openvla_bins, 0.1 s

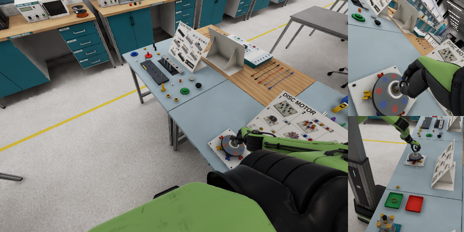R 359 133 737, 1 56 83, 46 -74 50, 17, tips 15 31 124, 23 62 125, 6 63 125, -10 43 56. Base. Head -22 56. Camera 812, 0 -56 -83

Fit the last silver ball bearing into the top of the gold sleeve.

127 129 129 127 127 128 5 128 128 128 128 128 128 128 128 128 128 128 128 128 128 128 128 128
